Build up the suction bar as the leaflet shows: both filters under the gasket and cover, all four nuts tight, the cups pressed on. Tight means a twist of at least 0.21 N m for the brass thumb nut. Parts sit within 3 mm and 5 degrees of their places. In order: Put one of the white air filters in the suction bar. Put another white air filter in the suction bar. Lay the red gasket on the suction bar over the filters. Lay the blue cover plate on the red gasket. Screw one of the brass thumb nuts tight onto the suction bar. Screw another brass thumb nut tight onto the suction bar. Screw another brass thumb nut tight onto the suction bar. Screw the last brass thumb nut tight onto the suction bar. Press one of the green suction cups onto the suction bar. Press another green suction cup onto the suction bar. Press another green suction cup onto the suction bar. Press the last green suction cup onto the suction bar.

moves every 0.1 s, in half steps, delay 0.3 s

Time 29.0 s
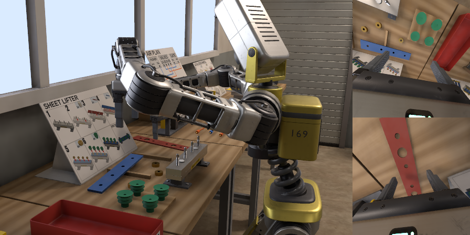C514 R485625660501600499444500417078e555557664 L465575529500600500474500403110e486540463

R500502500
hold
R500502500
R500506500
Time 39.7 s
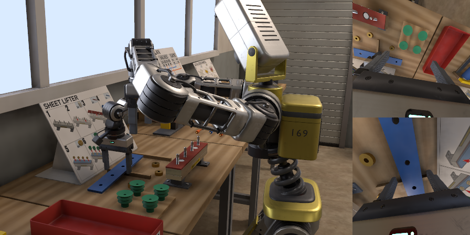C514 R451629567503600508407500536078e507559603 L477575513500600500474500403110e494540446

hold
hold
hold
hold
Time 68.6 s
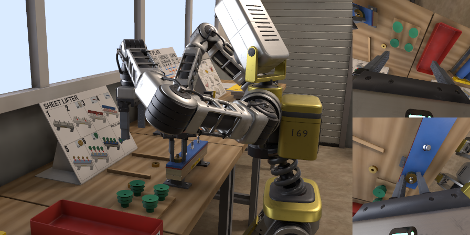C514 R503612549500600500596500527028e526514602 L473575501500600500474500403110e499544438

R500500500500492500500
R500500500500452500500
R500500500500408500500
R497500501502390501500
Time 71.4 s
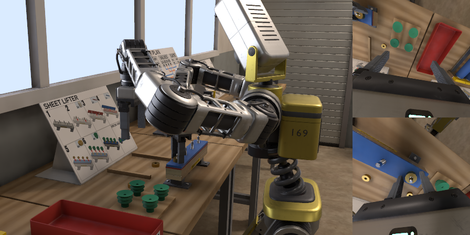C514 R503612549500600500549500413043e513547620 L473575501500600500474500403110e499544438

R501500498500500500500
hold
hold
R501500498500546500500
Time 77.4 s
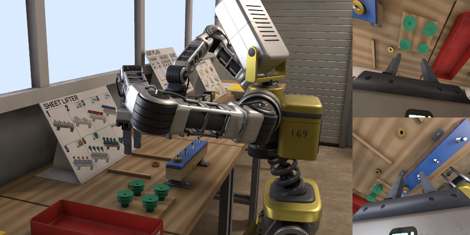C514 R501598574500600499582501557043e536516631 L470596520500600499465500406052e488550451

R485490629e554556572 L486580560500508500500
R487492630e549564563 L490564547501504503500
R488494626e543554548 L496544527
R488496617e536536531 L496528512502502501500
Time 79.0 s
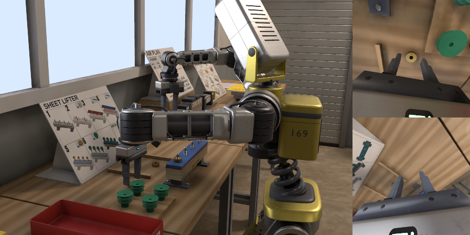C514 R494592637500600500582500557043e562535661 L466630544500600500454500411052e479563474

L500506500
L500504500
hold
hold
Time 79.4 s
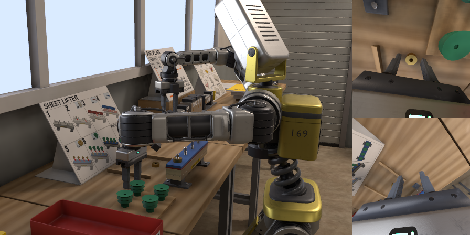C514 R494592637500600500582499557043e562535661 L466633544500600500454500411052e479565474

L500500500500500500464
hold
hold
hold
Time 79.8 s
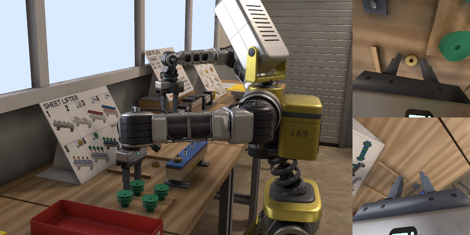C514 R494592637500600500582500557043e562535661 L466633544500600500454500411052e479565474

hold
hold
L505482503500494500500
L514462507500486500500
L536444518500472500500
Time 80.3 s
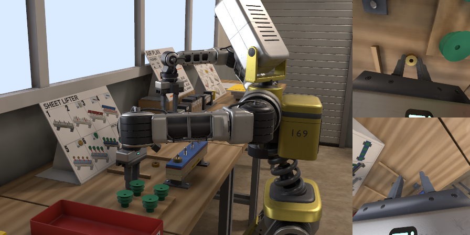C514 R494592637500600500582499557043e562535661 L466633544500600500454500411029e479565474

L557434529500460500500
L572430536500450500500e498458530
L580432540498442499500
L587432546501438498500
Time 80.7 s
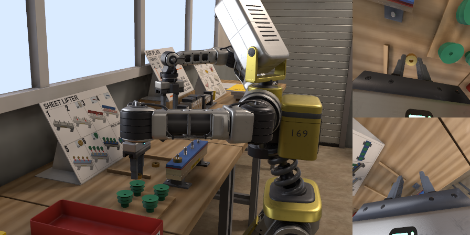C514 R494592637500600500582499557043e562535661 L470626546500600500465500406029e479562475

L588434548501438498500
L588442548500444500500
L589456547500454500500
L571478538501470498500e513470555
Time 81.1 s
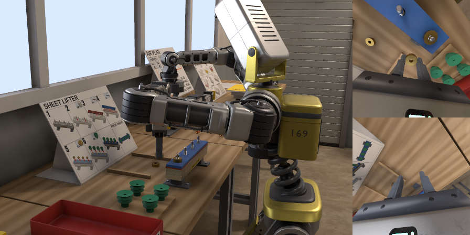C514 R494592637500600500582499557043e562535661 L490608556500600500512500401029e479553483

L549496527501484498500
L527508513
L511514505
L502510501
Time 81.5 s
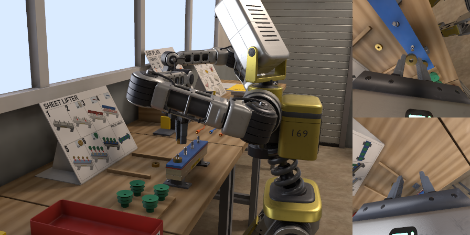C514 R494592637500600500582499557043e562535661 L506601565499600500539500408029e481544497

L500504500
hold
hold
hold
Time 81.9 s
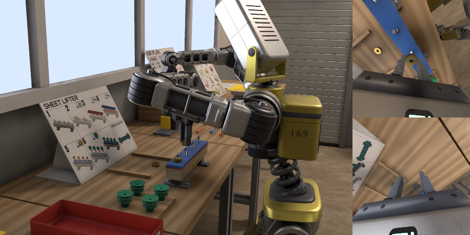C514 R494592637500600500582499557043e562535661 L510603567500600500542500409029e481544500

L498504499
L498508499
L500510500
L500508500
L500508500
L500510500
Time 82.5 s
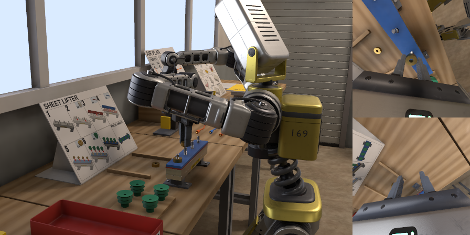C514 R494592637500600500582499557043e562535661 L509604566500600500542500409029e481545500

L500510500
L500510500
L500510500
L500510500
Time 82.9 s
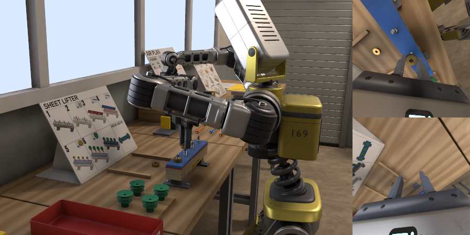C514 R494592637500600500582500557043e562535661 L509606566500600500542500409029e481546500

L500510500
L500510500
L500510500
L500510500
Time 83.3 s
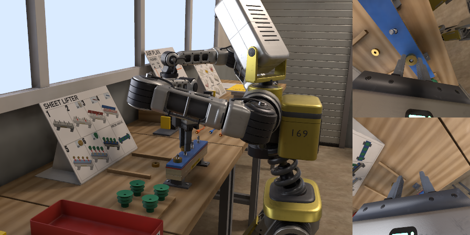C514 R494592637500600500582500557043e562535661 L509608566500600500542500409029e481547500

L500510500
L500508500
L499508502
hold
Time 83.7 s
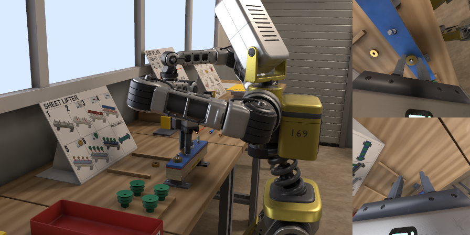C514 R494592637500600500582500557043e562535661 L509611567500600500542500409029e480549501

L500500500
hold
hold
hold
hold
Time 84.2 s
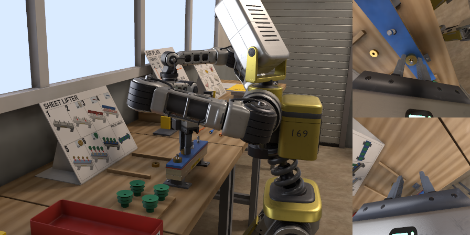C514 R494592637500600500582499557043e562535661 L510611567500600500542500409029e480549501

hold
L500500500500548500500
L500500500500598500500
L500500500500614500500
L500500500500614500500
L500500500500614500500e499508502
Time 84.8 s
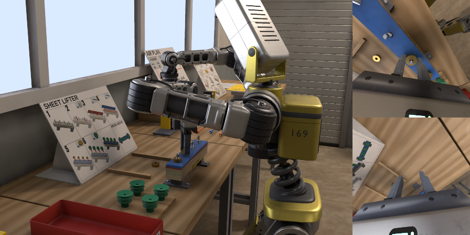C514 R494592637500600500582500557043e562535661 L510611567500600500528500404029e480549501

L500500500500616500500e499504502
L500500500500616500500
L500500500500614500500
L500500500500614500500
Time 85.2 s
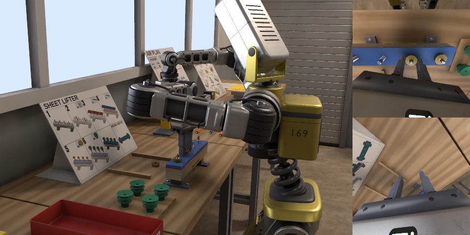C514 R494592637500600500582500557043e562535661 L510611567500600500435500424029e480553501

L500500500500616500500
L500500500500616500500
L500500500500614500500e500502500
L500500500500614500500
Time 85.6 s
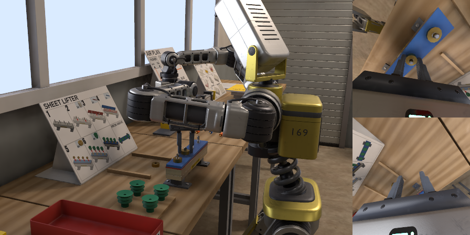C514 R494592637500600500582499557043e562535661 L510611567500600500400500501029e479555501

L500500500500616500500
L500500500502616501500
L500500500500614500500
L500500500500614500500e500502500
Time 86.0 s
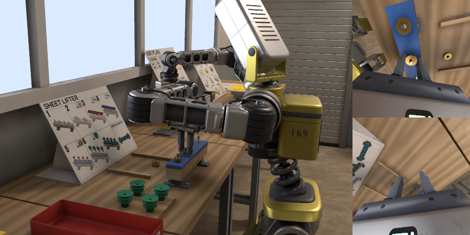C514 R494592637500600500582500557043e562535661 L510611567500600500429500570029e479557501

L500500500502616501500e499500497
L500500500500616500500
L500500500500614500500
L500500500500614500500
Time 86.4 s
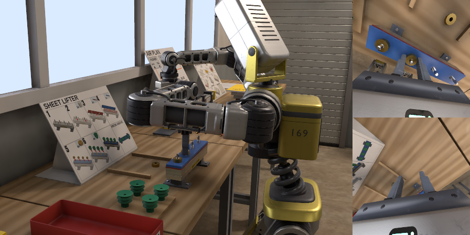C514 R494592637500600500582500557043e562535661 L510611566500600500520500598029e479559501

L500500500500616500500
L500500500500616500500
L500500500500606500500
L501500498500566500500
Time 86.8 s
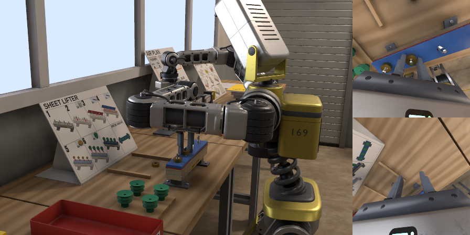C514 R494592637500600500582499557043e562535661 L510611566500600500588500547029e479560501

L501500498500524500500
hold
hold
L501500498500500500515
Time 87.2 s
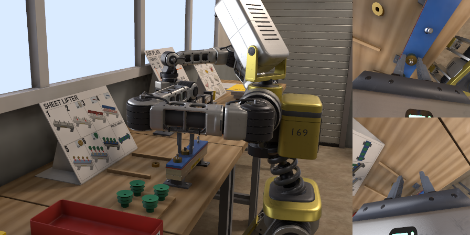C514 R494592637500600500582499557043e562535661 L510611566500600500599500488029e479562501

hold
L500500500
hold
L500500500500492500500
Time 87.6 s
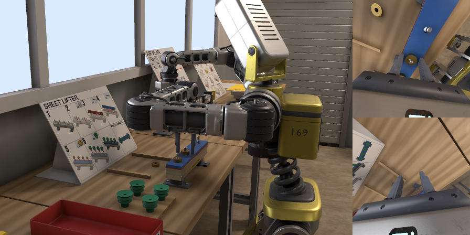C514 R494592637500600500582500557043e562535661 L510611566500600500599500486040e479562501

L500500500500450500500e500494500
L500502500500408500500e500492500
L501502503500390500500e500492500
L501502503500386500500e501492503
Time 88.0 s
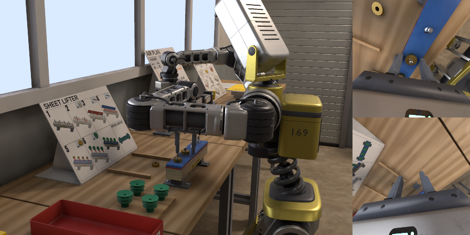C514 R494592637500600500582500557043e562535661 L510611566500600500600500493044e479562501

L500500500500386500500e500494500
L500500500500386500500e499494497
L500500500500386500500e499494497
L500500500500386500500e500494500
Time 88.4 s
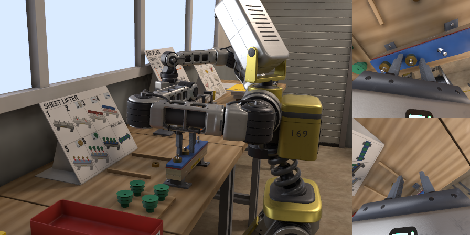C514 R494592637500600500582500557043e562535661 L510611566500600500572500570044e479560501

L500500500500386500500e499494497
L500500500500386500500e499494497
L500500500500386500500e500496500
L500500500500386500500e502492501
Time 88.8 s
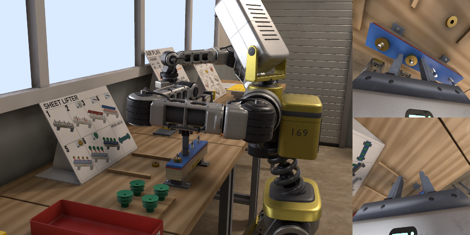C514 R494592637500600500582499557043e562535661 L510611566500600500493500600044e479559501

L500500500500386500500e501490498
L498498499500386500500e501492498
L498498499500386500500e499492497
L500500500500386500500e500492500
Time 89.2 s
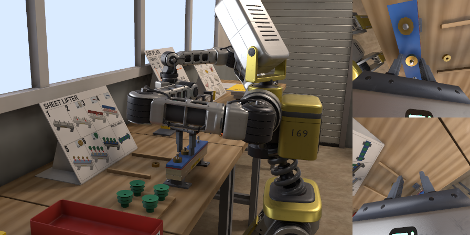C514 R494592637500600500582500557043e562535661 L510612566500600500419500559044e479557501

L500502500500388500500e501492498
L500500500501388498500e501492498
L500498500501386498500e501490498
L500500500500386500500e502488501
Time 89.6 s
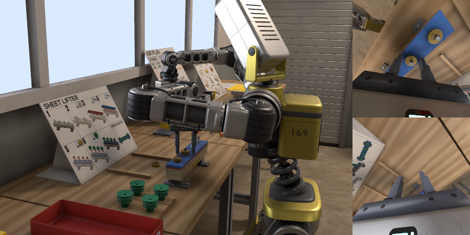C514 R494592637500600501582499557043e562535661 L510611566499600500403499476044e479555501

L500500500500386500500e502490501
L500498500500386500500e502488501
L500500500500386500500e502488501
L499500502500394500472e502488501
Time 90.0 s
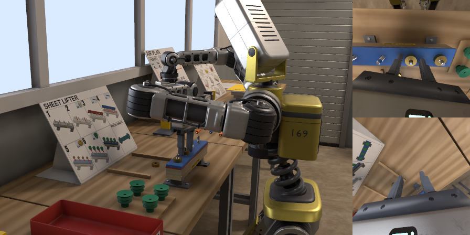C514 R494592637500600500582499557043e562535661 L510611567500600500456500410044e480553501

L499500502500434500500
L500500500500478500500
hold
hold
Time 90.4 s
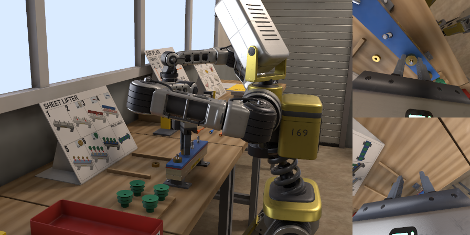C514 R494592637500600500582499557043e562535661 L510611567500600500534500406029e480550501

hold
L500500500500548500500
L500500500500596500500
L500502500500612500500
L500502500500614500500
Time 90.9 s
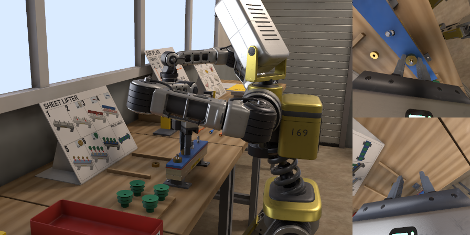C514 R494592637500600500582499557043e562535661 L510611567500600500533500406028e480550501

L500502500500614500500
L500502500500614500500e500506500
L500502500500614500500e500504500
L501502498500614500500e500508500
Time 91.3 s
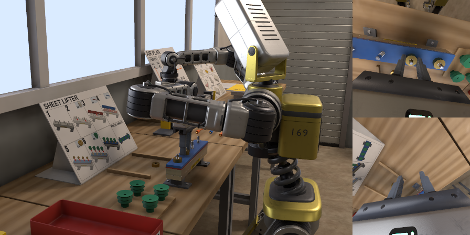C514 R494592637500600500582500557043e562535661 L510611567500600500450500413028e480553501

L501502498500616500500e498510499
L501502498500616500500e498510499
L501502498500614500500
L499502497498614499500
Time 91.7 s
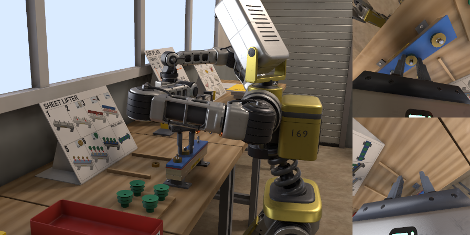C514 R494592637500600500582500557043e562535661 L510611567500600501402500482028e480555501

L499502497497614501500
L500502500499614502500
L500502500500614500500
L500502500500614500500e500502500
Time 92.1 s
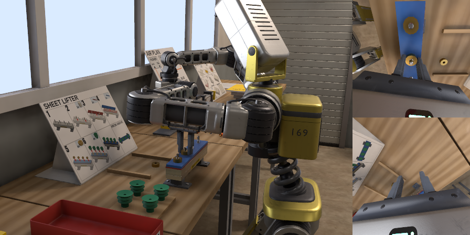C514 R494592637500600500582499557043e562535661 L510611567500600500417500556028e479557501

L500502500500614500500
L500502500500614500500
L500502500500614500500
L500502500500614500500
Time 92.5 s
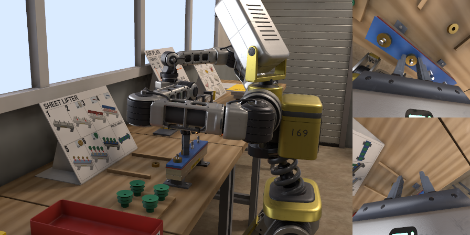C514 R494592637500600500582500557043e562535661 L510611566500600500500500600028e479559501

L500502500500614500500e500502500
L500502500500614500500
L500502500500614500500
L500502500500606500500
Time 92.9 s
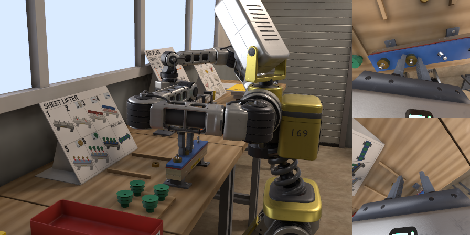C514 R494592637500600500582500557043e562535661 L510611566500600500569500572028e479561501

L500502500500566500500
L500502500500524500500
hold
hold
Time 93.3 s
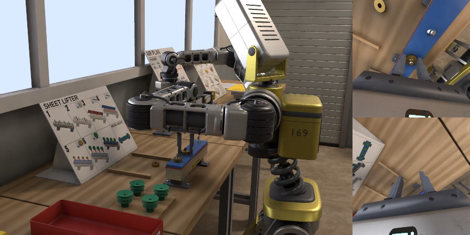C514 R494592637500600500582499557043e562535661 L510611566500600500600500496028e479561501

L500502500500498500515
hold
hold
L500500500500500500500
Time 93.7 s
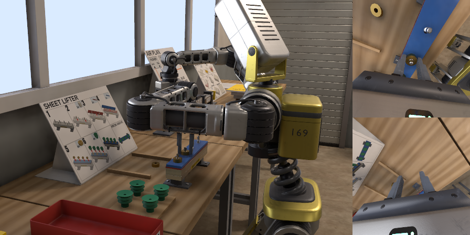C514 R494592637500600500582499557043e562535661 L510611566500600500599500485028e479562501

L500500500500492500500
L500500500500452500500
L502500501500408500500e500490500
L502500501500390500500
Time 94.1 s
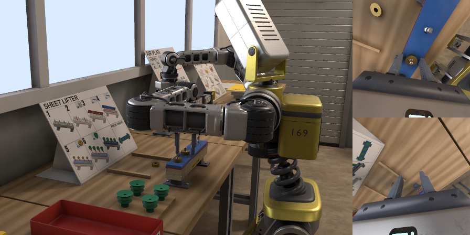C514 R494592637500600500582500557043e562535661 L510612566500600500599500486043e479562501

L500500500500386500500
L500500500500386500500
L500500500500386500500e502492501
L500500500500386500500
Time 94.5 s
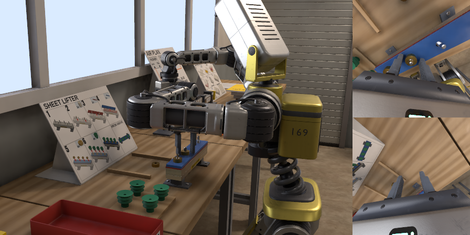C514 R494592637500600500582500557043e562535661 L510612566500600500591500542043e479560501

L500498500500386500500
L499496502500386500500
L500500500500386500500
L500502500500386500500
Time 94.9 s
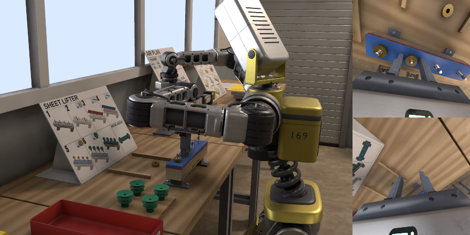C514 R494592637500600500582500557043e562536660 L510612566500600500515500599043e479560501

L500502500500386500500e500488500
L500500500500386500500
L500500500500386500500
L500500500500388500500
